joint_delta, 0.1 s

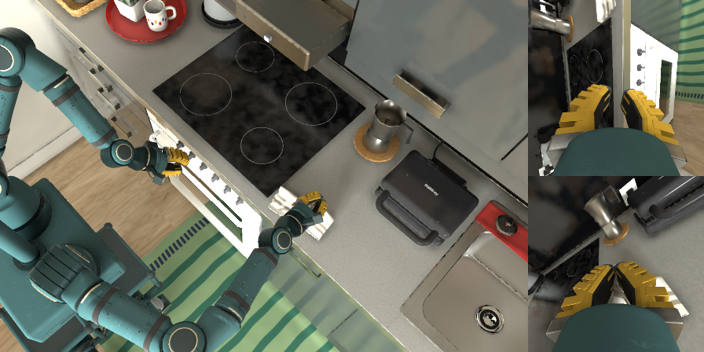R joints -101 -63 -103 95 42 -13 82, 677 -475 1026, 96 5 -29, -8 -91 -40, 0. L joints -12 37 31 129 53 -40 35, 478 -119 1027, 67 -38 -64, -64 16 -75, 18. Torso joints 99. Camera 170 -710 2226, 34 30 -89, 71 -71 3

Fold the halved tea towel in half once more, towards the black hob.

R500500500500500500500499 L500500500500500500500498
